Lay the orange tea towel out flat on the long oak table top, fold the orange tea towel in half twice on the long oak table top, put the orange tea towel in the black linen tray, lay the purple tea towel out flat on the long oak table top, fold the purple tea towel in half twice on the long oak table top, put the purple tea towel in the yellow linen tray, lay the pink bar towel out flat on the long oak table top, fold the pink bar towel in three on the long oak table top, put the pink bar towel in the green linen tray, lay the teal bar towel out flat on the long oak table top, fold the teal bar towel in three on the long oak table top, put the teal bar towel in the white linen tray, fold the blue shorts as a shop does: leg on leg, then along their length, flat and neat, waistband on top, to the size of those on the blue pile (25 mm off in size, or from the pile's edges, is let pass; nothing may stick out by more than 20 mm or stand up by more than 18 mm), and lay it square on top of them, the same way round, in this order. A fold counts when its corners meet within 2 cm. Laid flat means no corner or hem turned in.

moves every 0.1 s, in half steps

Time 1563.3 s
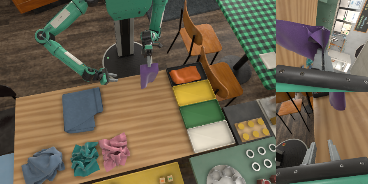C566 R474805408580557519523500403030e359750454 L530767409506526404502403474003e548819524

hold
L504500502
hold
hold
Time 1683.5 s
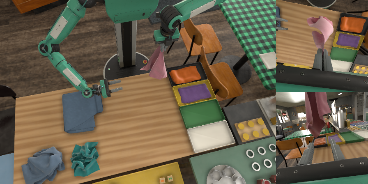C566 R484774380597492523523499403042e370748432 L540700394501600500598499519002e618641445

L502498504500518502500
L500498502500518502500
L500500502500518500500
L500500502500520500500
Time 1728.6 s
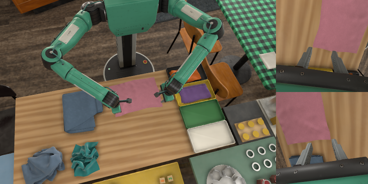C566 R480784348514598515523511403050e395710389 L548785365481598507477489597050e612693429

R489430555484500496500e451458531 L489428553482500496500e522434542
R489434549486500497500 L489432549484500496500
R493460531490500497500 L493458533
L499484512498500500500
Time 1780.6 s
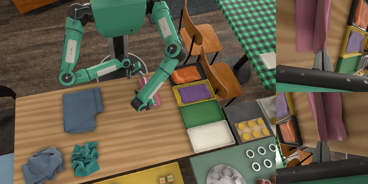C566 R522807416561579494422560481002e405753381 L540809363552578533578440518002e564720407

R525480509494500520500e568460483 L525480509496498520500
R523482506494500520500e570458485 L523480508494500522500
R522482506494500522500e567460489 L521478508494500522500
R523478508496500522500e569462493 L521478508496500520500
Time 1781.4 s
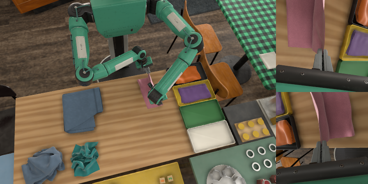C566 R533800418535593487408531478002e435738378 L550801365526593527592468522002e589712417

R527494509494500522500e569476511 L525496509494500523500
R525496509494500522500 L525496511496500524500
R525494509494500523500 L525494509496498522500
R525494509494500523500 L521492508494498522500
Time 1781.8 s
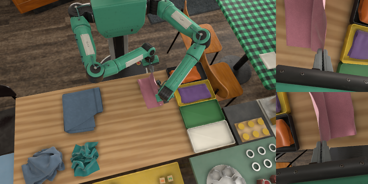C566 R539799419519597483404514477002e450733381 L556800367509597524596485523002e601713425

R523494508494500522500 L523494508494500523500
R521496508494502522500 L523496508494500523500
R519506508496502520500 L520504506496500520500
R517516508496500518500 L518514506496500518500
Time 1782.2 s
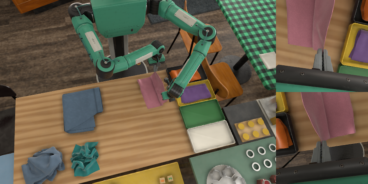C566 R544799421502598479403498477002e464730386 L561800368493598520597502523002e610716433

R518518506496498516500 L518518506496500518500
R518518506494500516500 L518516506494500516500
R520518506494500516500 L518514506494500516500
R520516506494500516500 L518514506496500518500
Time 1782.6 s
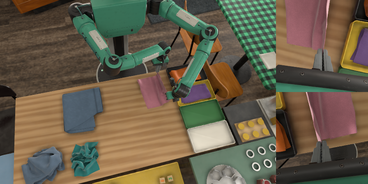C566 R548803422491597476404485477002e473731392 L566804369481597517596515523002e615721439

R518516506496500518500 L518516506496500518500
R518516506496500516500 L516516506496500516500
R510510505497500510500 L510508505497500510500
R502502502
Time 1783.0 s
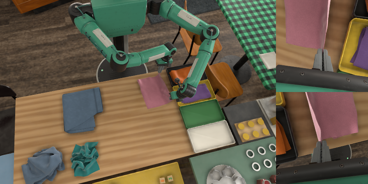C566 R552807423480594474406474478002e482733398 L570808370470594515594526522002e619725443

hold
hold
L498498502
hold
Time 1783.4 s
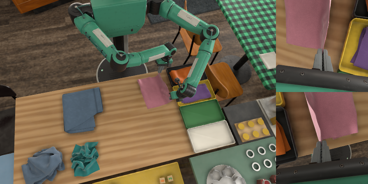C566 R552807423480594474406474478002e482733399 L569807370471594515594526522002e619725444

R498498502 L498498502
L496498502
R496498500
L496498502
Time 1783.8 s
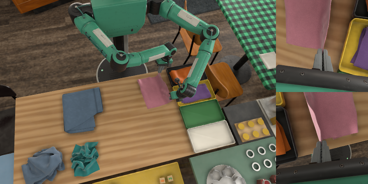C566 R552807423480594474406474478002e482733398 L569808370471594515594526522002e619725443

hold
hold
hold
R490496499503500492500 L492494501501500492500
R484492498504500484500 L486492501504500484500e480480474
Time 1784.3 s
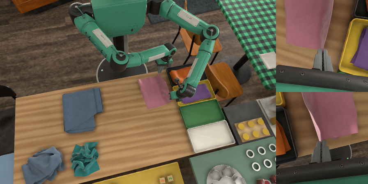C566 R552807423482595475406476477002e480733397 L569807370472595515594524523002e619724443

R478490496504500482500 L480490498504500482500
R480490496504500482500 L480490496504500482500
R482490496506500482500 L484492498504500482500
R484488496506500482500 L486490499506500480500
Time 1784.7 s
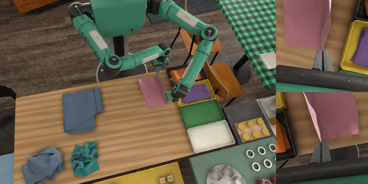C566 R548805421495597478403490477002e471732391 L565806369485597518597511523002e614720437

R482490498504500482500 L484490498506500480500
R480490498504500480500 L482490498504500480500
R482490496504500480500 L482488498504502482500
R482492496506500482500 L482490498504502482500
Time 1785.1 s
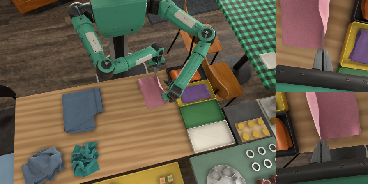C566 R545803421509598481403504477002e461732385 L562804368499598521597496523002e608717431

R484498498506500482500 L484498496504500480500
R484504498504500480500 L484504496504500480500
R484508498504500480500 L484508496504500480500
R482510498506500480500 L484508498504500480500
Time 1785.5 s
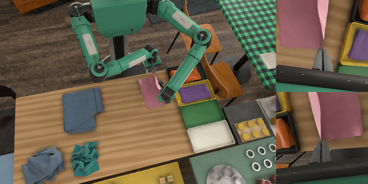C566 R542804420522596484404518477002e451736382 L559805367513596524596482522002e601715425

R484508498506500480500 L482508498504500480500
R484508496504500480500 L482506498506500480500
R484508496504500480500 L484506498504500480500
R482508496504500480500 L484508500504500480500
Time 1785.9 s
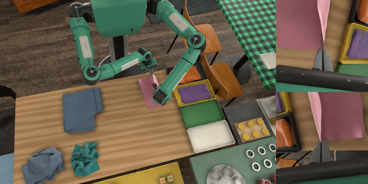C566 R539806419536593487408532478002e440741379 L556807367526593527592468522002e592716419

R484508498504500480500 L484510500504500480500
R484510498504500482500 L484512498504500482500
R484512498504500484500 L486512499504500484500
R484512498504500484500 L486510499504500484500
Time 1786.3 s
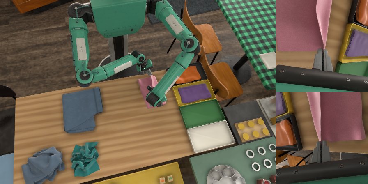C566 R535808418547588490413545479002e430747379 L553810366538587530587455521002e583718414

R484512500504500484500 L484510498504500484500e450510477
R484510498504500484500 L484510498504500484500
R484510498504500484500 L484510496504500484500
R484510498504500484500 L484510498504500484500
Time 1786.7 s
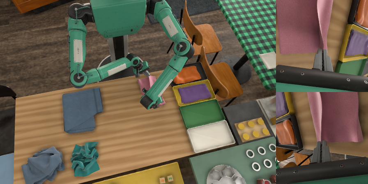C566 R532811418557582492419555481002e419753380 L550813365548581533581445519002e574720410

R482512498504500484500 L484510498504500484500
R478510498503500486500e451516509 L482510498503500486500
R478510496503500486500 L480512498503500488500
R480510496503500488500 L478512498501502488500
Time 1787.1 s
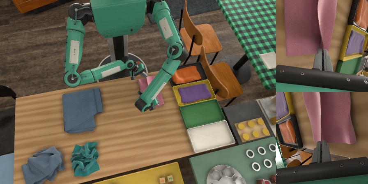C566 R528813417565575494425564482002e408758382 L546815364556575535575436518002e565724407

R480510496503500488500 L478512498501502488500
R482510498503500488500 L480508498501500488500
R488506499501500492500 L488506501
hold
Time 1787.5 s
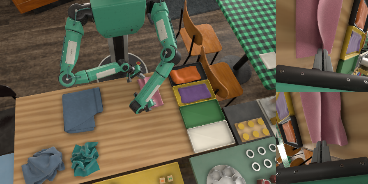C566 R524816416571570496430570484002e400762385 L542818364561570536570430517002e557728406

L504498502500500500500
hold
hold
hold
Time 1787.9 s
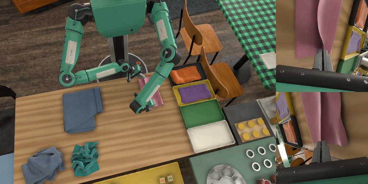C566 R524815416571570496430569483002e400762385 L542818364561570536570430517002e557728406

hold
R496500502 L494498501
R490500501500500498500 L490500501500500498500
R488502501 L488502499
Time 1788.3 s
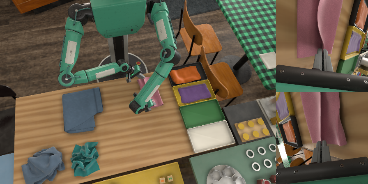C566 R523816416571570496430570483002e399762386 L541818364562570536570430517002e556728405

R488502499500500498500e486494501 L486502499
R488502499e486492499 L488502499500500498500
R488502499e484494500 L490502501
R488500499e486496501 L490502501
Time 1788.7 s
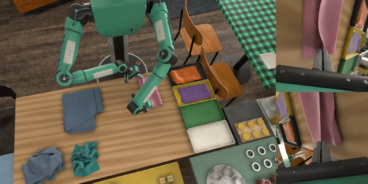C566 R520816415572569496431570484002e395762386 L538819363563569536569429516002e553730405

R490498499e488494501 L490500499
R490498501e488494501 L488500499
R490496501e488494501 L490498499
R490498501e488494499 L490500501
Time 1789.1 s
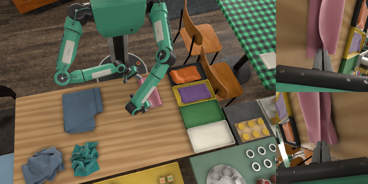C566 R518816414572569496431570483002e393761387 L536819362563569536569429516002e550731405

R492498499 L490500501
L494498501
hold
hold
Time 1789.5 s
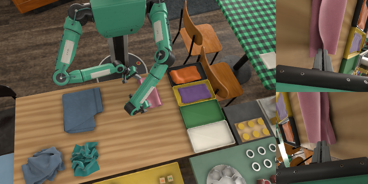C566 R517816414572569496431570484002e392761387 L534819362563569536569429516002e549732405

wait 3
L502498502
hold
hold
R500498502500500500514 L502498502500500500514
R500498502500500500510 L502498502500500500510
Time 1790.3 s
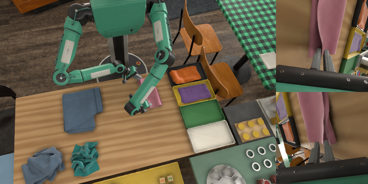C566 R517816414572569496431570484015e392761387 L534819362563569536569429516016e549732405

hold
hold
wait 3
R494498499 L494498501
R488498499 L486498499
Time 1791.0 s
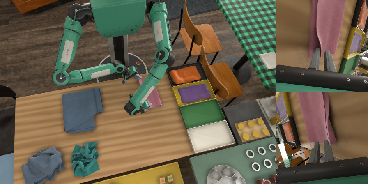C566 R516816414572569496431570484012e391760387 L534819362563569536569429516012e549732405

R484496498 L482496498
R482496498 L482496498
R482498496 L482496498
R484498498 L480496498
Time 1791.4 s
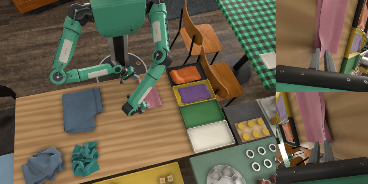C566 R513816413572569496431571484012e387759388 L530819361563569536569429516012e545733405

R482492498500500504500e493476493 L482490496499500506500
R482486498497500510500 L482482498497500512500
R484484498497500514500 L484478496497500514500
R484482500496500516500 L482480498497500514500
